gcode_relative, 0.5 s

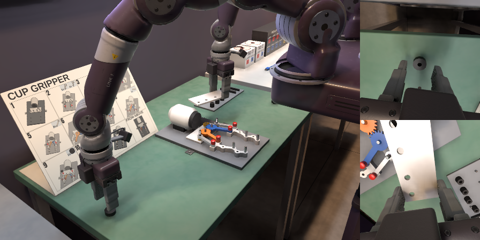R 408 -58 122, 0 -1 -100, 94 -34 1, 57. L 375 514 54, 0 0 -100, 99 -14 0, 44. Base. Camera -127 858 571, 54 -69 -47, -79 -61 -2

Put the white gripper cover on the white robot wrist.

T1 G91 G1 X-16.4 Y61.9 Z-2.9 A0.0 B-0.2 C16.8 S47.3
T2 G91 G1 X0.0 Y0.0 Z0.0 A0.0 B0.0 C0.0 S44.5
